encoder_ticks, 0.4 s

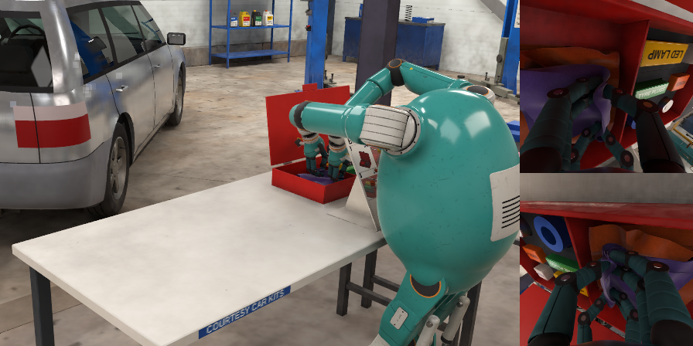R joints 109 35 -112 101 83 -79 -5, 459 -147 47, 20 -44 -88, -2 89 -45, 0, tips 0 -3 143, 12 13 143, -12 9 146. L joints 96 12 -89 45 -62 55 -46, 551 -148 48, 0 -46 -89, 2 -89 46, 0, tips 0 3 143, 12 -12 146, -12 -13 145. Torso joints 475. Base. Camera -838 1510 717, 69 -66 -30, -68 -73 4
3289,2448,775,3199,2990,1154,1987,0,0,-3,143,12,13,143,-12,9,146,3146,2180,1032,2556,1343,2670,1522,0,0,3,143,12,-12,146,-12,-13,145,475,0,0,2048

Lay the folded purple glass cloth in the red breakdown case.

3289,2445,776,3197,2991,1153,1988,4,0,-18,143,12,26,145,-12,20,145,3146,2187,1032,2562,1343,2671,1521,0,0,8,142,12,-11,144,-12,-13,144,475,0,0,2048
